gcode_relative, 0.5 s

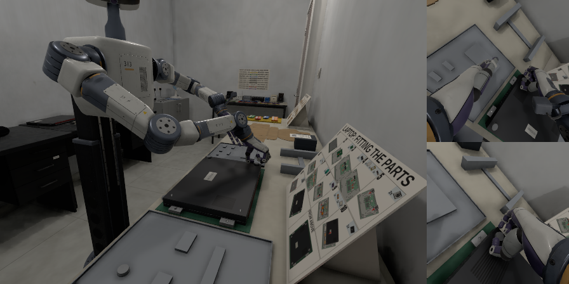R 599 164 20, 1 2 -100, 94 35 1, 14, tips 18 27 106, 17 67 108, 7 44 74, -10 40 66, -21 39 59. L 465 257 110, 30 -81 -50, -54 -58 61, 30, tips 56 -104 74, 27 -143 97, 4 -154 102, -18 -145 97, -40 -123 85. Base. Camera 688 -690 380, -31 90 -30, 94 33 3

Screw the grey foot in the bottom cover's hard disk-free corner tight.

T1 G91 G1 X5.2 Y0.0 Z0.5 A-0.4 B-0.5 C26.0 S13.2
T1 M100 (thumb) -0.7 1.0 -0.7
